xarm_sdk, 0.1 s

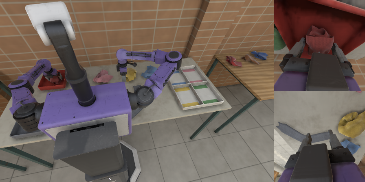R 436 -202 974, 0 0 -100, 100 -9 0, 60. L 699 396 836, 27 6 -96, 3 100 7, 94. Base. Camera -293 -111 1667, 63 -18 -76, -24 -97 3
right.set_servo_cartesian([436.0, -201.8, 974.4, -179.8, -0.2, 84.9])
right.set_gripper_position(546)
left.set_servo_cartesian([698.7, 396.0, 835.7, 175.8, 15.6, 177.4])
left.set_gripper_position(850)
base.move(0.0, 0.0, 0.0)

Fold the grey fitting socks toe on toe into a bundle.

right.set_servo_cartesian([435.8, -201.8, 974.5, -179.8, -0.2, 84.9])
left.set_servo_cartesian([691.3, 396.1, 866.6, 176.1, 13.7, 177.5])
base.move(0.1, 0.0, 0.0)
